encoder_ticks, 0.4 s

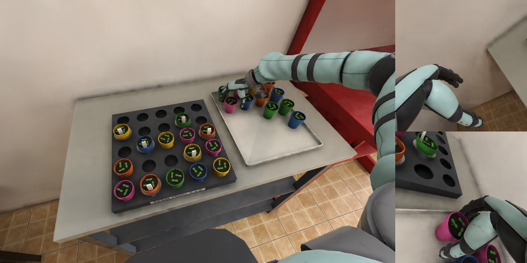R joints 76 69 -95 76 138 -35 -34, 572 -327 56, 0 0 -100, 73 68 0, 67, tips 13 0 105, 18 79 105, 3 80 105. L joints 40 94 -19 128 101 -97 93, 428 349 263, 0 0 -100, -97 -26 0, 68, tips 13 1 105, 18 -80 106, 3 -80 106. Torso joints 291. Base. Head -18 48. Camera 107 -24 552, 58 -21 -79, -31 -95 2
2918,2834,969,2909,3613,1646,1660,67,13,0,105,18,79,105,3,80,105,2508,3119,1832,3500,3196,942,3112,68,13,1,105,18,-80,106,3,-80,106,291,0,0,2048,1845,2594

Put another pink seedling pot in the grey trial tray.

2921,2831,967,2910,3610,1647,1666,52,13,7,105,18,69,105,3,71,105,2508,3119,1832,3500,3196,942,3112,69,13,1,105,18,-80,106,3,-80,106,291,0,0,2048,1845,2594
